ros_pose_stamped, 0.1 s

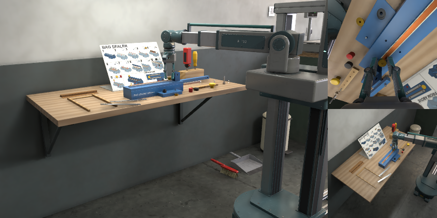R 262 -596 911, 0 0 -100, 65 -76 0, 26. Base. Camera 1324 870 1227, -55 -79 -27, -82 57 -1
pose: {position: {x: 0.2621, y: -0.5960, z: 0.9114}, orientation: {x: 0.938, y: 0.347, z: -0.001, w: 0.000}}
gripper: {position: 0.0259}
base: {forward: 0.0000, left: 0.0000, turn_left: 0.000}

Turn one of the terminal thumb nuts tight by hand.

pose: {position: {x: 0.2596, y: -0.5977, z: 0.9115}, orientation: {x: 0.774, y: 0.634, z: -0.001, w: 0.000}}
base: {forward: -0.0001, left: 0.0000, turn_left: 0.000}
